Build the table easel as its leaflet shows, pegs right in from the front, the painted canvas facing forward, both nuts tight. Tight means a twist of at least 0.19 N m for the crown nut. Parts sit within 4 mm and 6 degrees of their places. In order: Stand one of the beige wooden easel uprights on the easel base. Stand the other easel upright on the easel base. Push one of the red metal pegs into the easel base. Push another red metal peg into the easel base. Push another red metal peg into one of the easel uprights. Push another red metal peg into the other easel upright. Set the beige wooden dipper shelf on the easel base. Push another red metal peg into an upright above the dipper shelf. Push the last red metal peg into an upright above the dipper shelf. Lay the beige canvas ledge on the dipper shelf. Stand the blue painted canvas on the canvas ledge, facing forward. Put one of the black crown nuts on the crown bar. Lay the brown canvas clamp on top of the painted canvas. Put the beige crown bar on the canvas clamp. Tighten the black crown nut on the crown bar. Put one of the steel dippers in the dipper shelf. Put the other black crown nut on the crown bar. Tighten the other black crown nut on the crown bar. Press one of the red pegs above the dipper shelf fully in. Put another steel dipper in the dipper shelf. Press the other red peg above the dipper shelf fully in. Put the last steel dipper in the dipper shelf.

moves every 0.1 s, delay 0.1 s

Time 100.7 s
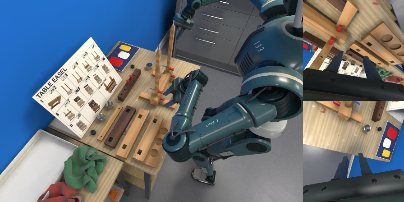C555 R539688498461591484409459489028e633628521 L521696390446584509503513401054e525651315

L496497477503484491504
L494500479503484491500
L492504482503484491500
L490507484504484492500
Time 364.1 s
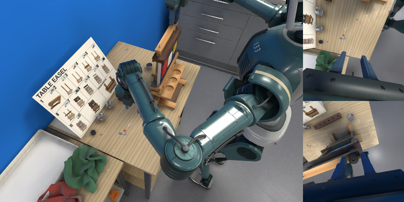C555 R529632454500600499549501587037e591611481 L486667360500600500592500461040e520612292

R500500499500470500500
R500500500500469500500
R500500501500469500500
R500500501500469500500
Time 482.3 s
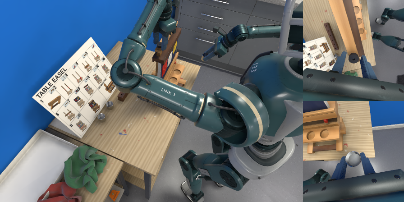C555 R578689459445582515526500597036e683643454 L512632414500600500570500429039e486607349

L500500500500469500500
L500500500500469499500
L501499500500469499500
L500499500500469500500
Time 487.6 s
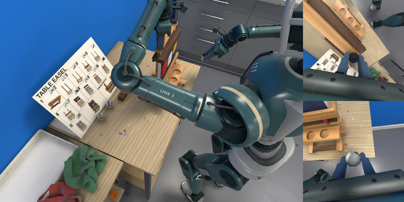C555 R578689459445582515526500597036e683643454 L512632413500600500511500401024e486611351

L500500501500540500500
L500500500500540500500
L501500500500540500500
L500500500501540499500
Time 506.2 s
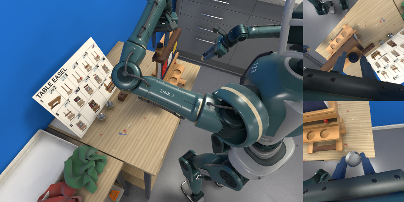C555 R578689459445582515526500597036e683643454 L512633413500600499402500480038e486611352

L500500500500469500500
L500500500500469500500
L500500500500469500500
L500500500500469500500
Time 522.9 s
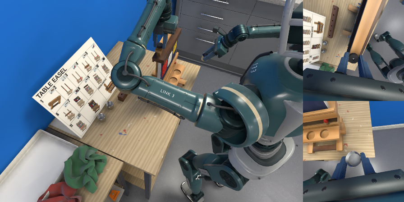C555 R578689459445582515526500597036e683643454 L512633413500600500593500463025e486610351

L500500500500513499500
L500500500500513500504
L500500500500513500500
L501500500500514500500
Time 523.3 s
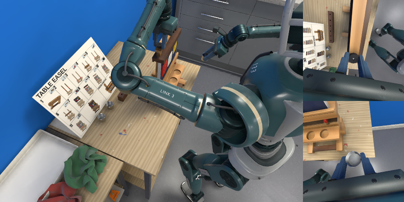C555 R578689459445582515526500597036e683643454 L512633413500600500586499448025e486611351

L500500500500514500500
L500500500500514500500
L500500500500514500504
L500500500500514500500
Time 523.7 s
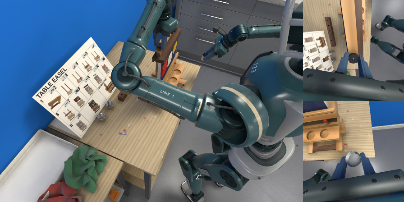C555 R578689459445582515526500597036e683643454 L512633413500600500574499432026e486611351

L500500500500514500500
L500500500500514500500
L500500500500513500500
L500500500500513500500
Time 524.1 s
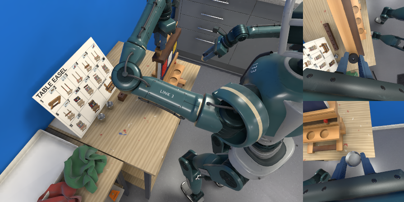C555 R578689459445582515526500597036e683643454 L512633413500600500558499419026e486612352

L500500500500513500500
L500500500500513500500
L500500499500514500500
L500500499500520500500
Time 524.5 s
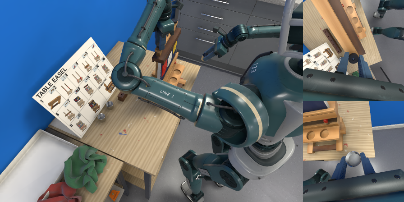C555 R578689459445582515526500597036e683643454 L512633413500600500539500408025e486612352

L500500500500530500500
L500500500500537500504
L501500500500540500500
L500500500500540500504
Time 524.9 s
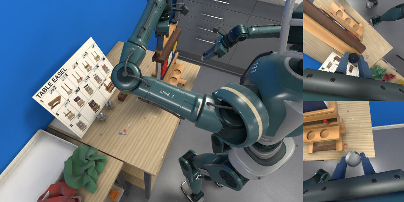C555 R578689459445582515526500597036e683643454 L513633413500600500497500400026e486612351

L500500500499540500500
L500500500500534500500
L500500500500524500504
L500500501500516500500
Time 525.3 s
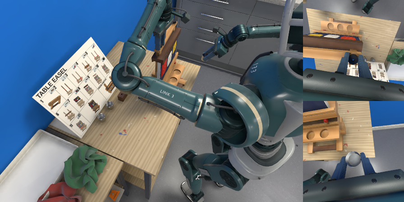C555 R578689459445582515526500597036e683643454 L513633413500600499447499415025e486612351

L500500500500514500500
L500500500500514500500
L500500500500514500500
L500500500500514500504
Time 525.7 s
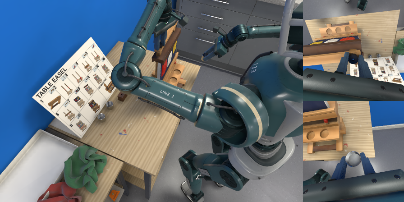C555 R578689459445582515526500597036e683643454 L512633413500600499429499430026e486611351

L500500500500514500500
L500500500500513500500
L500500500500495500500
hold
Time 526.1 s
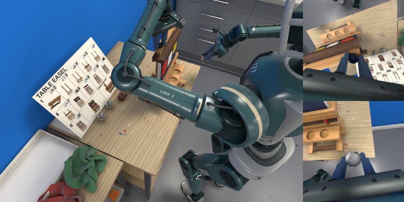C555 R578689459445582515526500597036e683643454 L512633413499600499419499441026e486612351

hold
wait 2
L500500500500500500515
L500500500500500500512
hold
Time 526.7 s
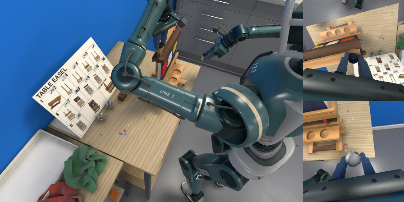C555 R578689459445582515526500597036e683643454 L513633413500600499424499435032e486612351

hold
hold
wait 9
L500500500500493500500
L500500500500481500500
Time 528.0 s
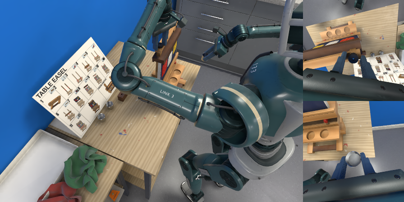C555 R578689459445582515526500597036e683643454 L513633413500600499425499434037e486612351

L500500500500472500500
L500500500500469500500
L500500500500469500500
L500500500500469500500
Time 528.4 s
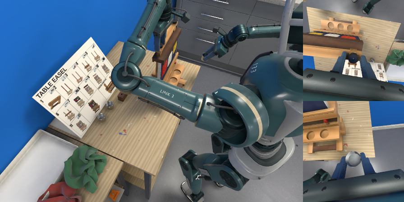C555 R578689459445582515526500597036e683643454 L513633413500600499458499409037e486611351

L499500500500476500500
L499500500500489500500
hold
L500500500500500500500
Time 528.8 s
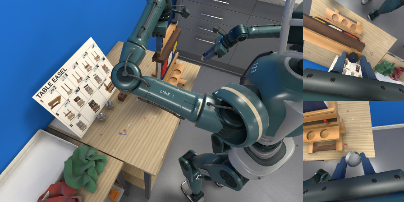C555 R578689459445582515526500597036e683643454 L512633413500600499484499401037e486611351

hold
hold
hold
hold
L500500501500500500463
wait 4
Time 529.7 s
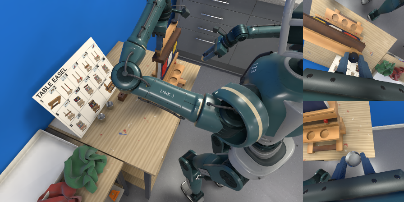C555 R578689459445582515526500597036e683643454 L512633413500600499484499401025e486611351

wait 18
L500500500500503500500
L500500500500507500500
L500500500500510500500
L500500500500509500500
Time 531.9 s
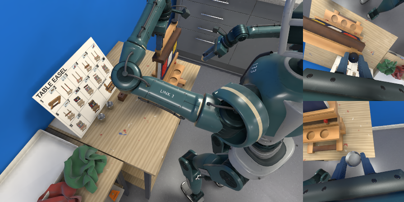C555 R578689459445582515526500597036e683643454 L512633413500600499476499403025e486611351

L501500500500507500500
L501500500500505500500
L500500500500504500500
L500500500500504500500
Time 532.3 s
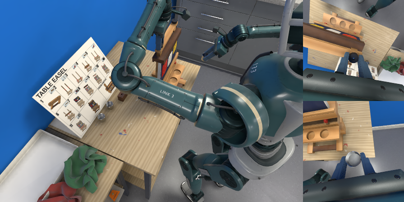C555 R578689459445582515526500597036e683643454 L512633413500600500469499405025e486611351

L500500500500504500500
L500500500500504500500
L500500500500504500500
L500500500500504500500
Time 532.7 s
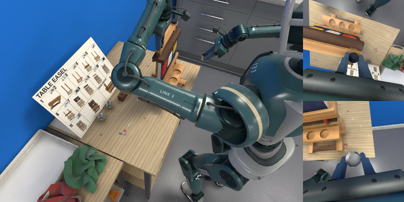C555 R578689459445582515526500597036e683643454 L512633413500600500463500407024e486612351

L500500500500505500500
L500500500500508500500
L500500500500510500500
L500500500500511500500
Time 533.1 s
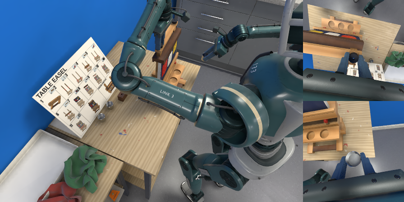C555 R578689459445582515526500597036e683643454 L512633413500600500453500412024e486612351

L500500500500511500500
L500500500500496500500
hold
hold
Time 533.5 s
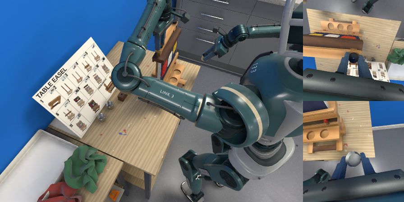C555 R578689459445582515526500597036e683643454 L512633413500600500452500412024e486612351

hold
hold
L500500500500499500514
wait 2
L500500500500500500500
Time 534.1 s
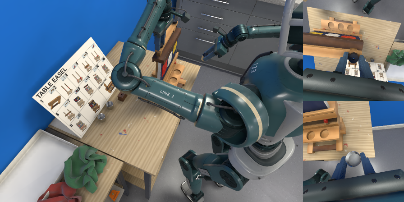C555 R578689459445582515526500597036e683643454 L512633413500600500452500412034e486612351

hold
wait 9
R497500498 L500497500500500500494
R492500495 L500492500500500500495e501488498
R486501490 L500487500e502482497
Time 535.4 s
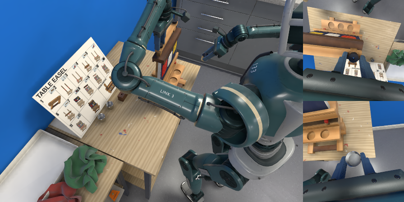C555 R577689458445582515526500597036e683643454 L512632413500600500452500412032e486611351

R481502487500501501500 L499483499500498500500e502481497
R476502484 L498485497500494500500e502483494
R474503483501501501500 L496489493500490500505e500484489
R474502482 L493493490500487500500e498486484
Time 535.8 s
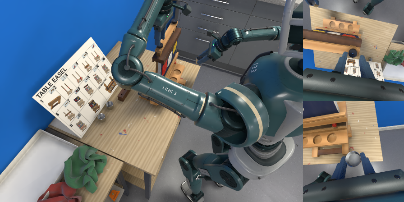C555 R568690452444581515527500596036e674647456 L512626412500600499458499409036e487603350

R474501483500500501500 L492496488500484500500e498487481
R475502483500500501500 L493498487500483500500e498489480
R476502485500501502500 L492498487500483500505e498489480
R478501488 L492497487500482500500e499489480
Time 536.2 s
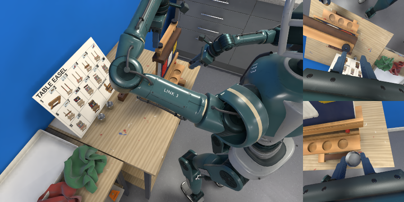C555 R557690445443580516527500596036e661652457 L509624407500600500480500402041e486598342

R479502490 L492497486500482500500e500490481
R481502495 L492497487500483500500e501490481
R484503499 L492498486500483500504e500491481
R485503501 L492501486501483499500e499497482
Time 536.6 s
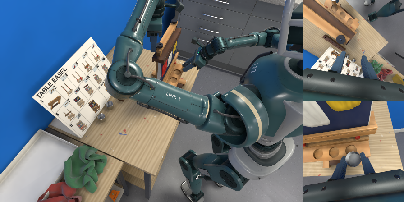C555 R547692442442580516528500596036e650654456 L505623400500600500510500401046e486592332

R486503501 L492504487501483498500e497503482
R486503501 L492509488502484497500
R488503502 L492514489504484495500
R491503501 L491519490505485494500
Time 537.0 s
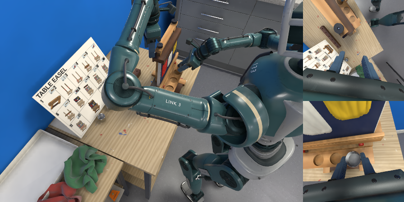C555 R542693442442580516528500596036e646655455 L502625396503600503531502405046e485594326

R494502500 L490522490505485493503
L491522491506485493500
R499500500 L491521491506485493504
L491520491506485494500
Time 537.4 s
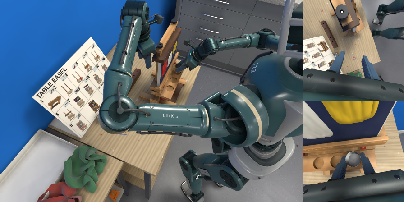C555 R540694442442580517528500596036e643655455 L497635392512598513553505415046e482602314

L490521491506485494506
L490521491506485493500
L491522490505485493500
L492523491506486493500
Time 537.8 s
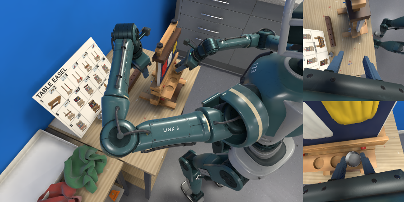C555 R539694442442580516528500596036e643655455 L493645387517595526573505432052e484612299

L492525494507488493500
L493529497508489493500
L496532501509491493500
L498533503509493493500
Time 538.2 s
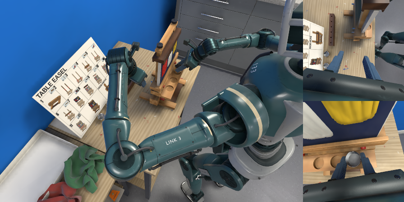C555 R539694442442580516528500596036e643655455 L490656385521590539583504445052e486618291

L499533503510494493500
L499534504510493493500
L499534504510493493500
L499533505510494493500
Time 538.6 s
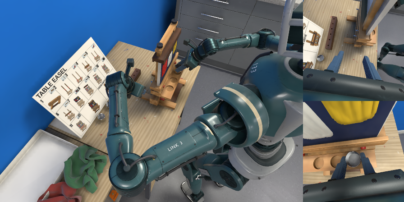C555 R540693442442580517528500596036e643655455 L490671387526581553589502454052e490622284

L499529504509495494500
L499522503506496496500
L499514502504497497500
L500507501
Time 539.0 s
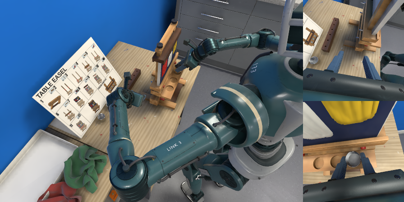C555 R539694442442580517528500596036e643655455 L489682389528572564592500460052e491623283

hold
hold
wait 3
R500501500
R500503500
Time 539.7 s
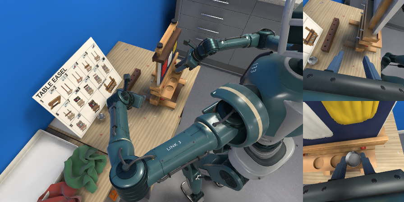C555 R539694442442580517528500596036e643655455 L489683389528571565592500461052e491623283

R500504500
R500503500
R500503500
R500503500
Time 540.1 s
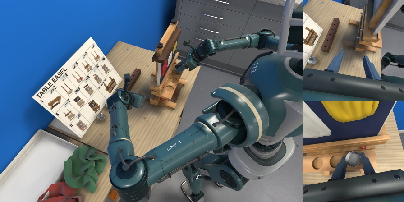C555 R539695442442580517528500596036e643656455 L489683389528571565592500461052e491623283

R500503500
R500502500
R500502500
R500502500
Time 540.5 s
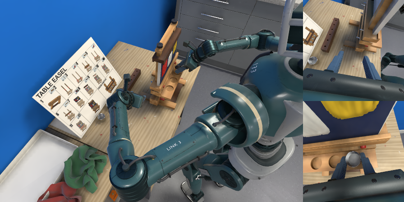C555 R539696442442580516528500596036e643657454 L489683389528571565592500461052e491623283

R500502501
R500502501
R500502500
R500502500
